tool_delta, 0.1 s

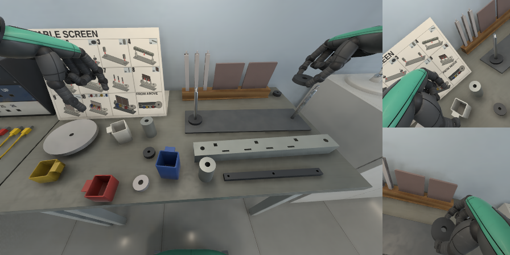R 323 168 347, -37 93 6, 14 0 99, 29, tips 15 16 124, 15 77 125, 6 44 63, -10 43 56, -22 42 51. L -221 162 248, 14 99 -2, -17 1 -99, 43, tips 15 -7 124, 15 -87 125, 6 -43 74, -10 -41 66, -21 -39 60. Base. Head 0 26. Camera 354, 0 74 67, 100 0 0

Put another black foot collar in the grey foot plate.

R476513495500500500485t501513498i501487498m500500500r500500500l501499501 L500500500500500500499t501499500i500500500m500501500l500500500
